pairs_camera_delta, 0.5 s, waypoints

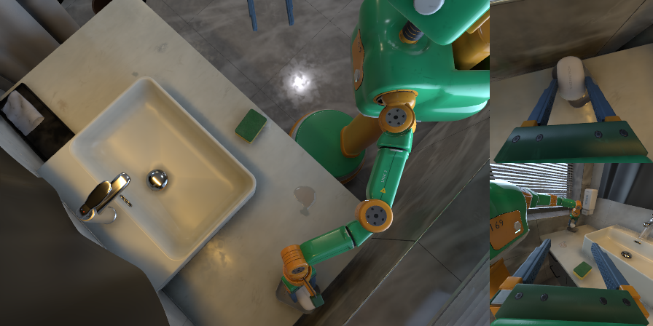R 70 -352 885, 15 99 -1, -99 15 0, 80. L 162 356 983, 22 59 77, -81 55 -19, 54. Camera 1109, -1 -19 -98

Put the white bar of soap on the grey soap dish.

R: position x=+1 y=+0 z=+0 rotation rx=-0.1 ry=+0.0 rz=-0.1 | L: position x=-10 y=+14 z=-3 rotation rx=-1.1 ry=-0.2 rz=+0.5 grip=-10
